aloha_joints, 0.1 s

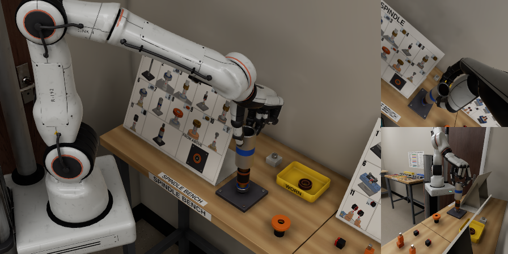R joints 18 -8 124 28 57 -94, 519 -9 225, 1 3 -100, 80 59 3, 43, tips 21 31 177, 34 96 178, 9 95 178, -15 61 79, -31 60 73. Torso joints 579. Base. Camera 23 -1036 1078, 25 76 -60, 95 -31 1
[0.308, -0.135, 2.157, 0.493, 0.993, -1.637, 0.31, 0.021, 0.031, 0.177, 0.034, 0.096, 0.178, 0.009, 0.095, 0.178, -0.015, 0.061, 0.079, -0.031, 0.060, 0.073, 0.579, 0.000, 0.000, 0.000]

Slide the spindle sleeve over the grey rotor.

[0.308, -0.119, 2.179, 0.526, 0.960, -1.663, 0.21, 0.022, 0.050, 0.173, 0.033, 0.086, 0.176, 0.009, 0.086, 0.175, -0.015, 0.062, 0.079, -0.031, 0.060, 0.073, 0.579, 0.000, 0.000, 0.000]
